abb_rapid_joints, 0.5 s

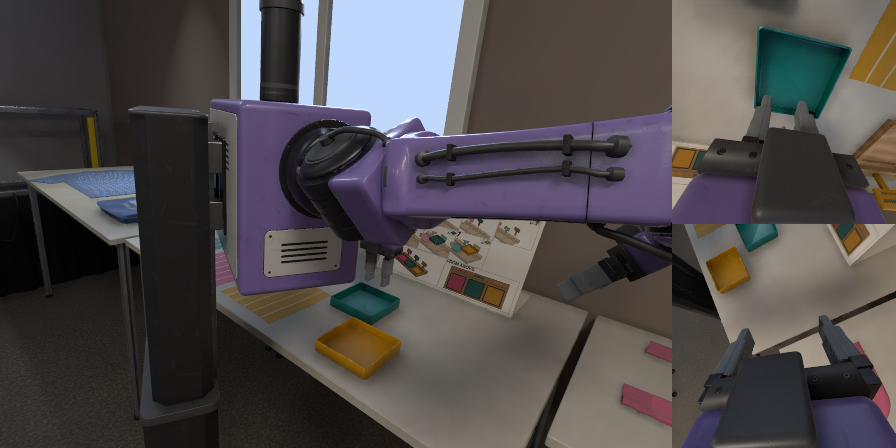R joints 129 70 45 99 -12 -88 -61, 470 -278 246, -11 63 -77, 99 17 0, 94. L joints 49 49 109 129 21 119 61, 351 132 80, 0 1 -100, -45 89 1, 35. Torso joints 785. Base. Camera -112 -601 473, 40 87 -29, 92 -40 8
T_ROB_R: MoveAbsJ [128.6,69.7,44.8,98.5,-12.3,-88.2,-60.7], vmax, fine, tool0;
T_ROB_R: g_MoveTo 94.0;
T_ROB_L: MoveAbsJ [48.6,48.7,109.5,129.2,20.9,119.0,60.6], vmax, fine, tool0;
T_ROB_L: g_MoveTo 35.3;
Set_torso [784.6];
Set_base [0.0,0.0,0.0];

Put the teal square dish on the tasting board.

T_ROB_R: MoveAbsJ [128.6,69.7,44.8,98.5,-12.2,-88.2,-60.7], vmax, fine, tool0;
T_ROB_L: MoveAbsJ [47.4,38.1,105.8,121.9,15.2,119.1,63.4], vmax, fine, tool0;
